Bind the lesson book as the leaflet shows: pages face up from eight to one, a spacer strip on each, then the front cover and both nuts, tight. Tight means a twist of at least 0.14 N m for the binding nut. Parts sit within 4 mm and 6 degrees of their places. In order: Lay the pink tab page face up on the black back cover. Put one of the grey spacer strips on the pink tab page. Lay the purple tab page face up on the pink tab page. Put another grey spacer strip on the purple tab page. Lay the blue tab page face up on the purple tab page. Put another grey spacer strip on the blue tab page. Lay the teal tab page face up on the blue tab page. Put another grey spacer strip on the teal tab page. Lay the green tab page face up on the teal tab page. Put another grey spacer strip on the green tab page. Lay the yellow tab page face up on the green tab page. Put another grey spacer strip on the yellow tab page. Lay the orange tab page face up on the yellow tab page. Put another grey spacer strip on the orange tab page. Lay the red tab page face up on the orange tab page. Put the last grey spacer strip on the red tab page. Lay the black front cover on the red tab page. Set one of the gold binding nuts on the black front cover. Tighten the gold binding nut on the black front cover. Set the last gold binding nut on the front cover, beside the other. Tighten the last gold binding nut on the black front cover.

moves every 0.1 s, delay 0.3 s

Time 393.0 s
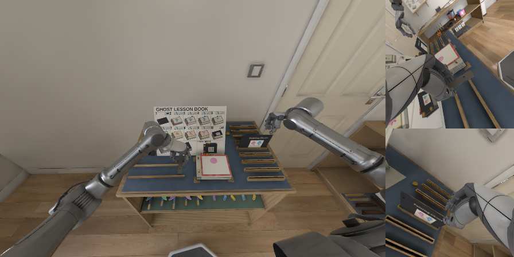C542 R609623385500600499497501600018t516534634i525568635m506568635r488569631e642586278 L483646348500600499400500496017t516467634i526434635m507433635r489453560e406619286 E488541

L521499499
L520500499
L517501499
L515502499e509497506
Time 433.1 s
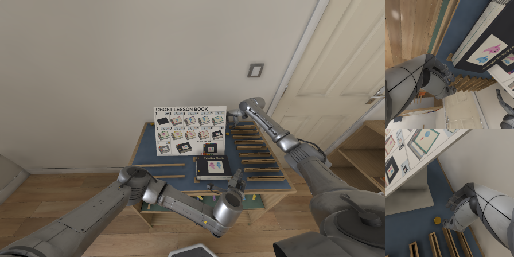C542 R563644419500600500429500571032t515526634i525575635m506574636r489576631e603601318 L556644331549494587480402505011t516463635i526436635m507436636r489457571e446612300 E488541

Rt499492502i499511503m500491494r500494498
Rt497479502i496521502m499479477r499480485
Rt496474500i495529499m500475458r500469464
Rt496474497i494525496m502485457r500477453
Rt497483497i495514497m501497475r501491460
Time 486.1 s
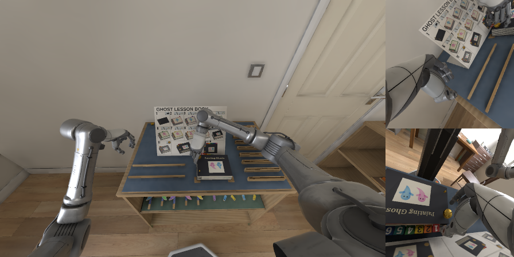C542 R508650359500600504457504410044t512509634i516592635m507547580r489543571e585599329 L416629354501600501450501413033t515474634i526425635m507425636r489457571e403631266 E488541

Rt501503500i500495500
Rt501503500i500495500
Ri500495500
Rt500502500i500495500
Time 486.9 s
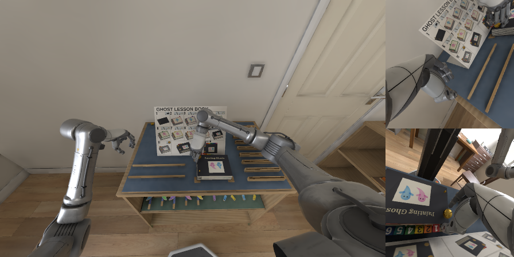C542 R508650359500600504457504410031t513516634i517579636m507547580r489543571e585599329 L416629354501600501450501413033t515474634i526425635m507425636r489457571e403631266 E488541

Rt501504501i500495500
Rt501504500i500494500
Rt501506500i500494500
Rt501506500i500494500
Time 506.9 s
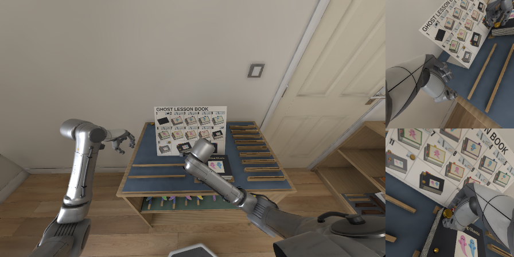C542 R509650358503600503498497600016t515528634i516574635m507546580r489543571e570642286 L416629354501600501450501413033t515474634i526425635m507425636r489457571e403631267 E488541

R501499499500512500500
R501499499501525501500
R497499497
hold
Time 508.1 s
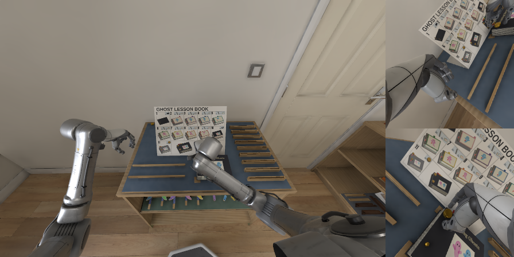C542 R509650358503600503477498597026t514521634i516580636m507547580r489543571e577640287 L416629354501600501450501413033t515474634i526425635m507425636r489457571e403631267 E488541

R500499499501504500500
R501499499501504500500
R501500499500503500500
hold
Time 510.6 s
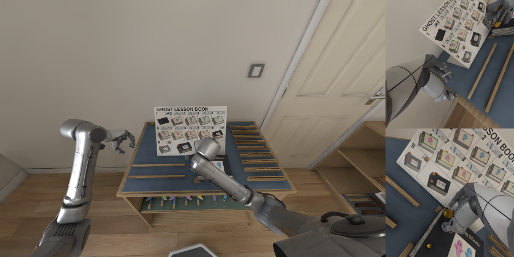C542 R509650358503600503481498598030t513518634i516583636m507547580r489543571e576640287 L416629354501600501450501413033t515474634i526425635m507425636r489457571e403631267 E488541

R500499499499469500500
R501499500499469500500
R501499500499470500500
R500499499501511501500
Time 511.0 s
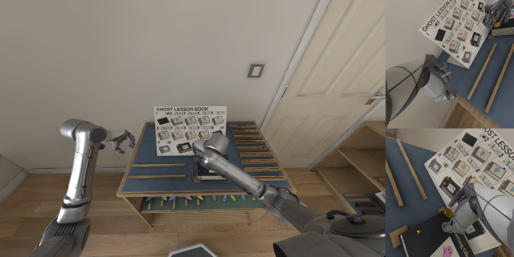C542 R509650358504600504439500579030t513518634i516583636m507547580r489543571e588634292 L416629354501600501450501413033t515474634i526425635m507425636r489457571e403631267 E488541

R499498498501523501500
hold
R500499499
hold
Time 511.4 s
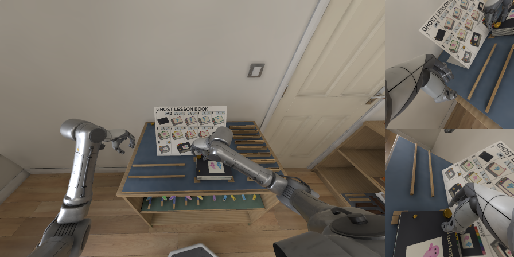C542 R509651359504600504421501562030t513518634i516583636m507547580r489543571e594629296 L416629354501600501450501413033t515474635i526425635m507425636r489457571e402631266 E488541

R501500500500501500500t500497500i500503500
R500499499500503500500t499494500i500506500
R500499498500504500500t499491500i500509500
R500499498500504500500t499491500i500509500
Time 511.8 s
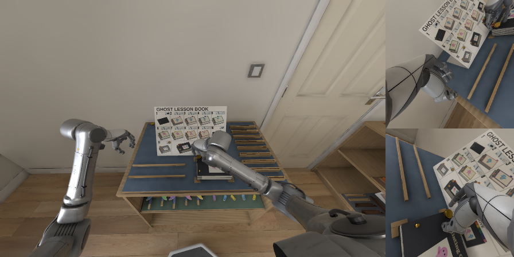C542 R509651359504600504430500571030t513518634i516583636m507547580r489543571e592632294 L416629354501600501450501413033t515474634i526425635m507425636r489457571e403631267 E488541

R500499499500504500500
R500499499500504500500i500503500
R500499499500504500500
R500499499500504500500t500499500
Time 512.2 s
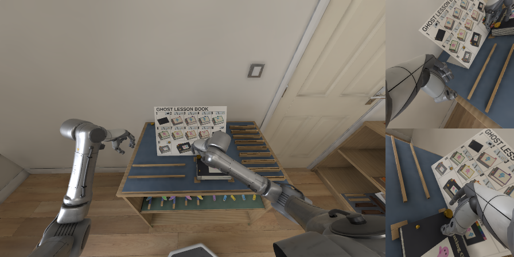C542 R509650358504600504433500574044t512509634i516593636m507547580r489543571e591632293 L416629354501600501450501413033t515474634i526425635m507425636r489457571e403631267 E488541

R500500499500505500500
hold
R500499499501502500500
hold
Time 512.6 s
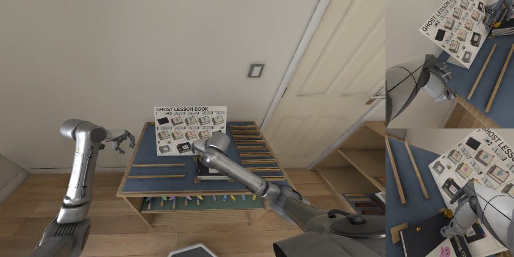C542 R509650358504600503437500578048t511506634i516596636m507547580r489543571e589634292 L416629354501600501450501413033t515474634i526425635m507425636r489457571e403631267 E488541

hold
hold
hold
hold
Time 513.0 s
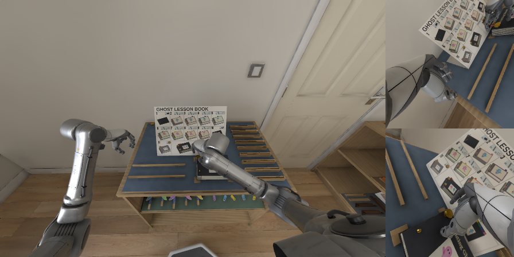C542 R509651358504600504441500580049t511506634i516596636m507547580r489543571e588634292 L416629354501600501450501413033t515474634i526425635m507425636r489457571e403631267 E488541

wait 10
R500499499500493500500
R500500499500481499500
R501499499499472499500
R502499500499468499500
R501498500499468500500
R501499500499469500500
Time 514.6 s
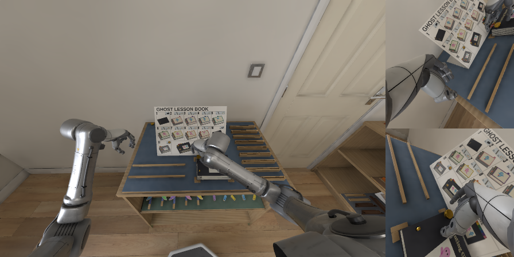C542 R509651358505600504432500573049t511506634i516596636m507547580r489543571e591632293 L416629354501600501450501413033t515474635i526425635m507425636r489457571e403631267 E488541

R501499500499470500500
R501499500499469499500
R500498499499469499500
R500499499500508501500
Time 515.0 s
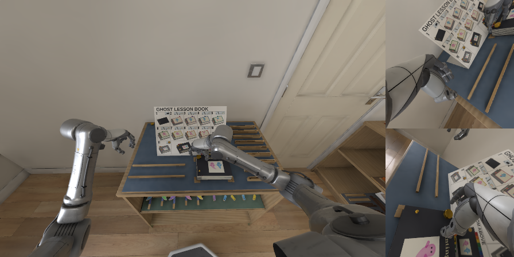C542 R509651359504600505407502537049t511506634i516596636m507547580r489543571e600622302 L416629354501600501450501413033t515474635i526425635m507425636r489457571e403631266 E488541

R500499499
hold
hold
hold
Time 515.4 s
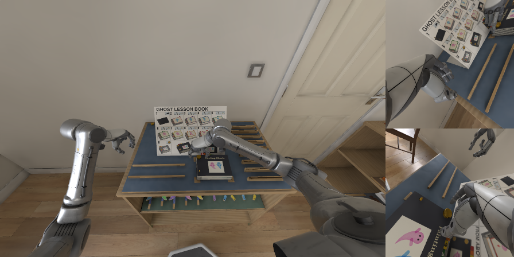C542 R509651359504600506401504512049t511506634i516596636m507547580r489543571e603614307 L416629354501600500450501413033t515474634i526425635m507425636r489457571e403631266 E488541

R500500500500501500500t499496500i500504500e494506497
R500499499500503500500t499493500i500508500
R500499498500504500500t498490500i500510500
R500499498501505500500t498490499i500509499
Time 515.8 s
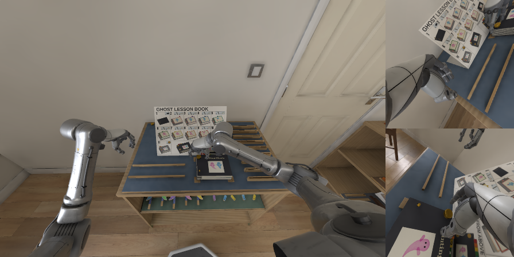C542 R509651359504600505403502523049t511506634i516596636m507547580r489543571e603617305 L416629354501600501450501413033t515474634i526425635m507425636r489457571e403631267 E488541

R500499499501505500500t499491499i500508499
R500499499500504500500
R500499500500504500500
R500499499500504500500
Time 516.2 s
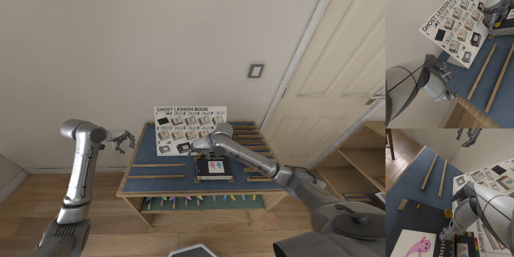C542 R509651359504600505404502528065t509495634i516607635m507547580r489543571e601619303 L416629354501600501450501413033t515474634i526425635m507425636r489457571e403631266 E488541

R500499499500504500500
hold
hold
hold
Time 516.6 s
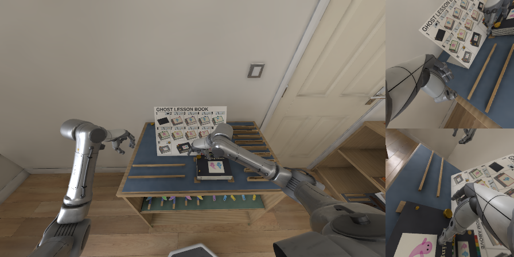C542 R509651359504600505406502534073t509490633i516612634m507547580r489543571e601621302 L416629354501600501450501413033t515474634i526425635m507425636r489457571e403631266 E488541

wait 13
R500499499500494500500
R500499499500483499500
R500499499499475499500
R500499499499473499500
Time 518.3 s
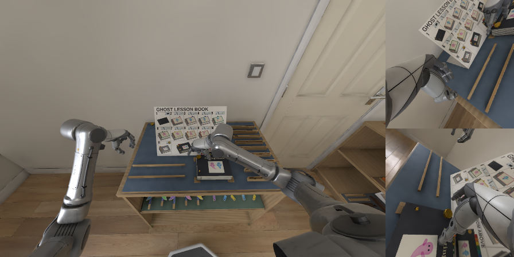C542 R509651359504600505407502535073t509490633i516612634m507547580r489543571e600621302 L416629354501600501450501413033t515474635i526425635m507425636r489457571e403631266 E488541

R500499499499472500500
R501498499499472499500
R500498499499471499500
R500499499499471499500
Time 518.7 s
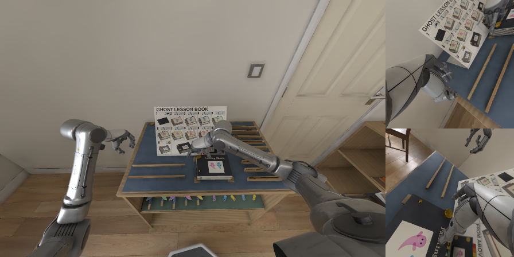C542 R509651359504600506400504507073t509490633i516612634m507547580r489543571e602614308 L416629354501600501450501413033t515474634i526425635m507425636r489457571e403631266 E488541

R500499500499472499500
R500499499499472499500
R500499499499472499500
R500498499499472499500
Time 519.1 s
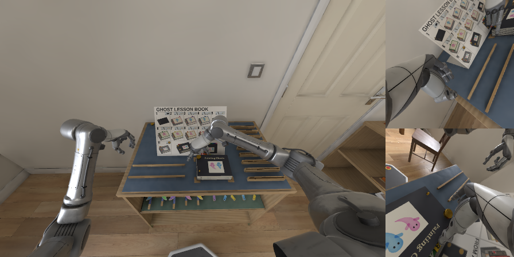C542 R509651359503600507404505472073t509490633i516612634m507547580r489543571e600606317 L416629354501600501450501413033t515474634i526425635m507425636r489457571e403631266 E488541

R500498499499472498500
R500499499499472498500
R499499499499472498500
R500499499499478499500
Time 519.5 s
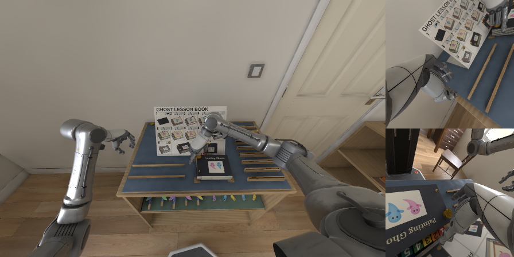C542 R508651359501600507426505433073t509490633i516612634m507547580r489543571e594602323 L416629354501600501450501413033t515474635i526425635m507425636r489457571e403631266 E488541

hold
R501499499500497499500
hold
hold
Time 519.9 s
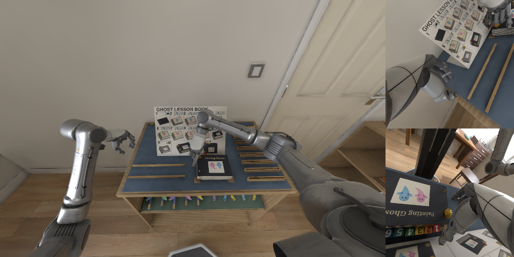C542 R508651359500600506456505410073t509490633i516612634m507547580r489543571e585598329 L416629354501600501450501413033t515474635i526425635m507425636r489457571e403631266 E488541

hold
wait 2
Rt501506501i500492501
Rt501508501i500491501
Ri500493501
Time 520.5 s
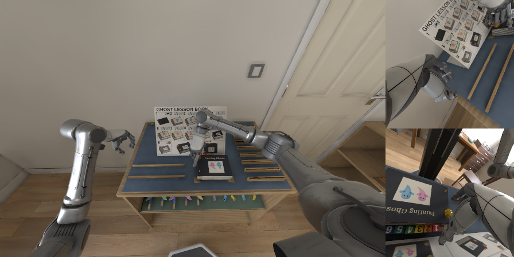C542 R508651359501600506458505409073t509490633i516612634m507547580r489543571e585598330 L416629354501600501450501413033t515474634i526425635m507425636r489457571e403631266 E488541

Rt501504500i500494500
Rt501504500i500495500
Rt501504500i500496500
Rt501504500i500495500
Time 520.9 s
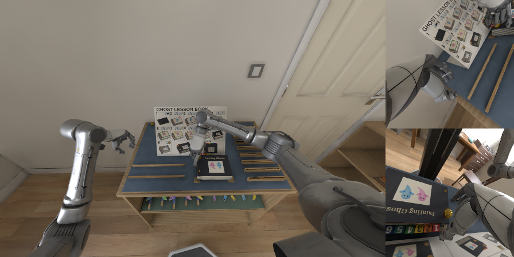C542 R508651359501600506458505409061t510498634i516603636m507547580r489543571e585598330 L416629354501600501450501413033t515474634i526425635m507425636r489457571e403631266 E488541

Rt501504500i500495500
Rt501504500i500495500
Rt501504500i500495500
Rt501504500i500495500
Rt501504500i500495500
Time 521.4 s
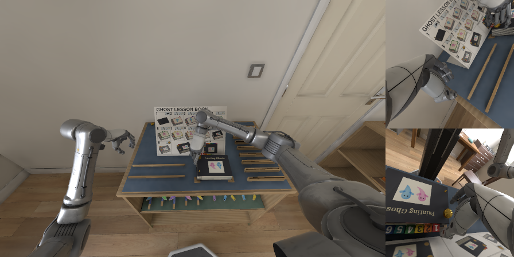C542 R508651359501600506458505409051t511504634i516595635m507547580r489543571e585598330 L416629354501600501450501413033t515474634i526425635m507425636r489457571e403631266 E488541

Rt501504500i500495500
Rt501504500i500495500
Ri500495500
Rt501503500i500495500
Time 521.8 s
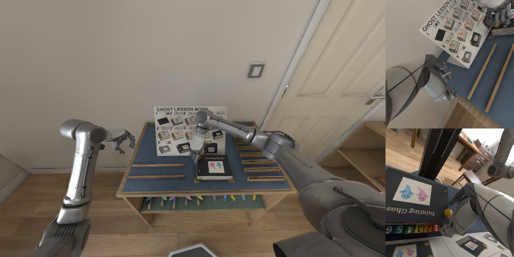C542 R508651359501600506458505409043t512509634i516588635m507547580r489543571e585598330 L416629354501600501450501413033t515474634i526425635m507425636r489457571e403631266 E488541

Rt501503500i500495500
Rt501503500i500495500
Rt501503500i500495500
Rt501503500i500494500
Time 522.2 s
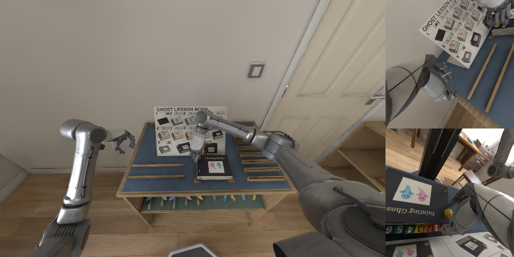C542 R508651359501600506458505409035t512513634i516582635m507547580r489543571e585598330 L416629354501600501450501413033t515474634i526425635m507425636r489457571e403631266 E488541

Rt501504501i500494500
Rt501504500i500493499
Rt501505500i501493499
Rt501505500i501493500
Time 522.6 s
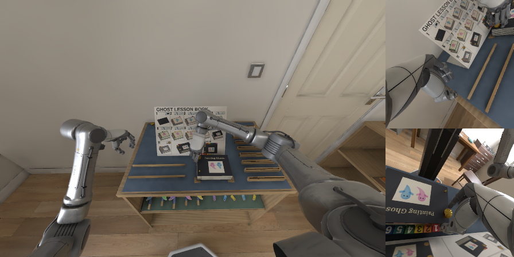C542 R508651359501600506458505409029t513516634i516578636m507547580r489543571e585598330 L416629354501600501450501413033t515474634i526425635m507425636r489457571e403631266 E488541

Rt501505500
Rt501504500i501492499
Rt501505500i501490499
Ri501490499
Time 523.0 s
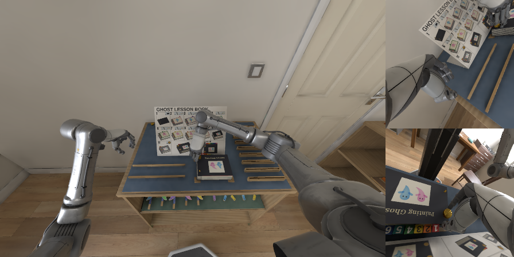C542 R508651359501600506458505409022t514522634i516575636m507547580r489543571e585598330 L416629354501600501450501413033t515474634i526425635m507425636r489457571e403631266 E488541

R501499499t501504500i502490499
Rt501504500i502488499
Rt500501500i502488499
R501500499t500499500i502487498
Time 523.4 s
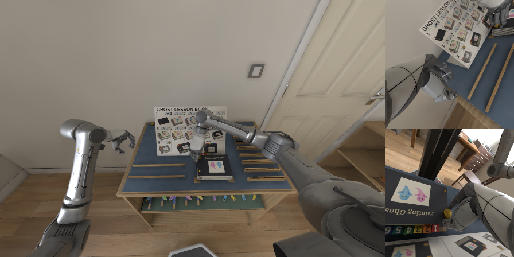C542 R508651359501600506458505409015t515528634i516572637m507547580r489543571e585598330 L416629354501600501450501413033t515474634i526425635m507425636r489457571e403631266 E488541

Rt500502499
R501500499500500500500t501508498i503485495m500500499r500500499
Rt501513497i503481494m500500496r500500497
Rt501515497i503479493
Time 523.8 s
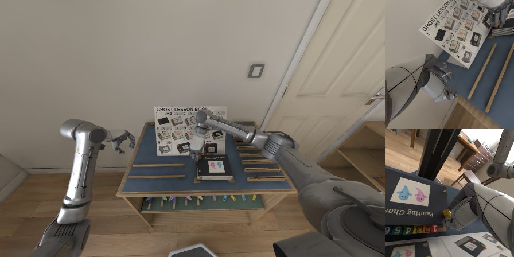C542 R508651359501600506458505409013t515528634i516568638m507547580r489543571e585598330 L416629354501600501450501413033t515474634i526425635m507425636r489457571e403631266 E488541

R502499499t501514497m500500496r500500497
R501499499t501514497m500500497r500500497
Rt501514497m500500497r500500497
Rt501514497m500500497r500500497
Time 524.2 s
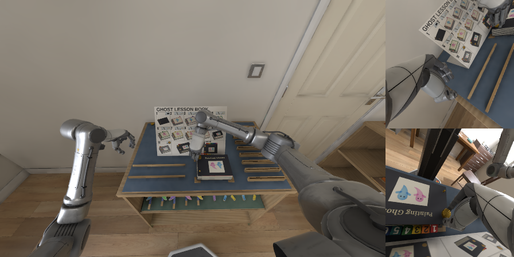C542 R507651359500600505458505409010t515530634i516565637m507547576r489543568e585598330 L416629354501600501450501413033t515474635i526425635m507425636r489457571e403631266 E488541

R501499499500500500500t501514497i503482494m500500497r500501497
Rt501514497m500500497r500501497
Rt501514497m500500497
Rt501514497m500501497r500501498
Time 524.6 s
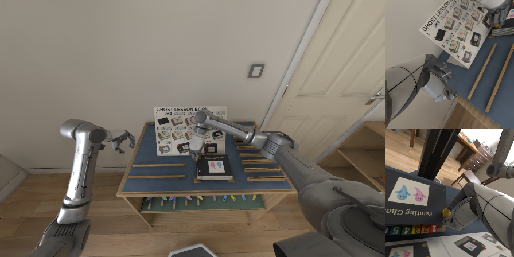C542 R507651359500600505458505409010t515530634i517564637m507547573r489543564e584598330 L416629354501600501450501413033t515474634i526425635m507425636r489457571e403631266 E488541

R501499499t501514496
Rt501514496m500501498r500501499
Rt501514496r500502499
R500499499t501514497
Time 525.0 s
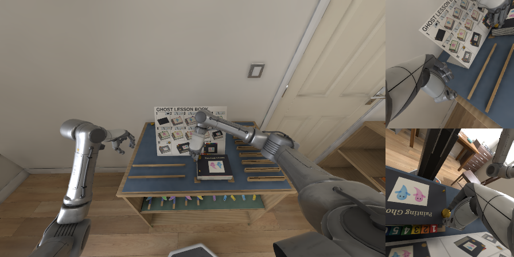C542 R507651359500600505458505409010t515530635i517564637m507548569r489545561e584598330 L416629354501600501450501413033t515474634i526425635m507425636r489457571e403631266 E488541

Rt501514497
Rt501514497
Rt501513496
Rt501513496
R501499499t501513496
Rt501513497
Rt501513497
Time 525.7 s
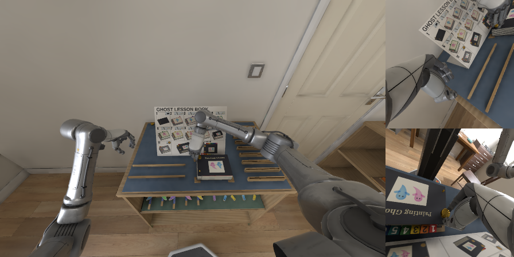C542 R506651359500600505458505409009t515530634i517562637m507549567r489547560e584598330 L416629354501600501450501413033t515474634i526425635m507425636r489457571e403631266 E488541

R501499499t501513497
Rt501513497
Rt501513497
R500499499t501513497
Rt501513497
Rt501513496
Rt501513496
Rt501513497
Rt501513497
